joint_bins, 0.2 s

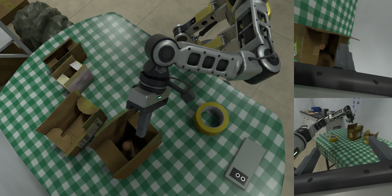R joints 57 39 -8 115 -55 73 -32, 346 -105 364, -4 100 -7, 97 6 24, 110. L joints 95 83 -70 86 -133 92 -51, 428 662 224, 31 65 -69, 55 47 69, 0. Torso joints 230. Camera 391 784 718, 3 -40 -92, -100 8 -6

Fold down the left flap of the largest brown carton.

128 128 128 128 128 128 128 255 119 148 123 149 110 112 145 0 128
